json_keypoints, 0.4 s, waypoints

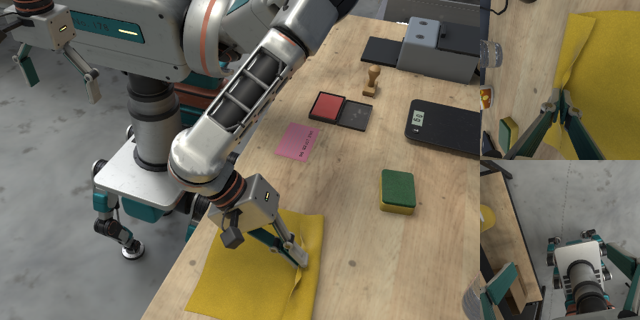R 413 68 1074, 0 0 -100, 0 -100 0, 144. L 513 607 932, -9 65 -75, 12 -74 -66, 2. Camera 949 678 1580, -67 -28 -69, -38 92 0
{"right": {"points": [413.5, 67.8, 1194.0, 413.4, 149.7, 1074.0, 413.4, -14.2, 1074.0]}, "left": {"points": [524.6, 528.7, 1022.2, 514.5, 598.9, 924.7, 512.0, 615.2, 939.2]}}

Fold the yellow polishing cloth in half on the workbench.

{"right": {"points": [413.4, 67.8, 1193.7, 413.2, 149.8, 1073.7, 413.3, -14.1, 1073.7]}, "left": {"points": [526.3, 513.7, 1023.0, 515.8, 584.3, 926.0, 513.5, 599.3, 939.2]}}
